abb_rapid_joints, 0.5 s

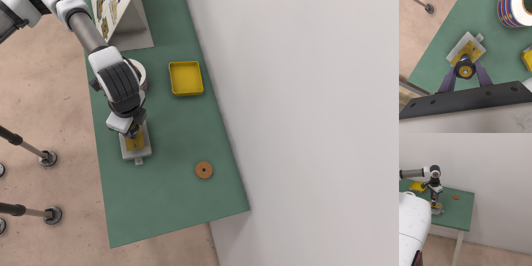R joints -44 99 77 114 76 97 143, 662 -107 132, 0 0 -100, 57 82 0, 44. Torso joints 554. Camera 683 -390 805, 22 31 -92, 96 -25 15
MoveAbsJ [-44.0,99.0,77.3,113.9,76.4,97.5,143.2], vmax, fine, tool0;
g_MoveTo 43.7;
Set_torso [554.4];

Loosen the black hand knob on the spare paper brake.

MoveAbsJ [-45.2,105.0,80.9,114.0,72.6,91.6,81.2], vmax, fine, tool0;
g_MoveTo 31.6;
